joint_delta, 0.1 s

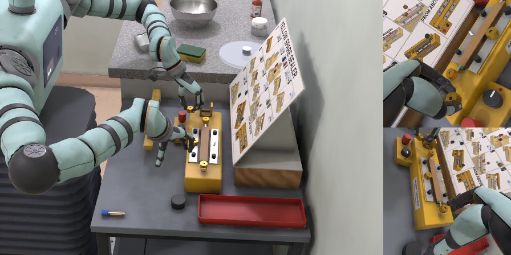R joints 55 80 -54 126 87 -56 33, 440 -204 951, 1 0 -100, 71 70 1, 81, tips 13 -11 103, 18 88 105, 4 90 105. L joints 63 50 -63 119 65 -89 91, 473 88 902, -1 1 -100, -95 30 1, 13, tips 13 -26 104, 17 -52 105, 3 -53 105. Torso joints 251. Base. Camera 491 -1170 1769, -1 80 -60, 100 4 4

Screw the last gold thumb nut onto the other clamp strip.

R499500500500500501499500t500500501i500502500m500500500 L546423487399510569384487t499489497i500507498m501504499 B500500500
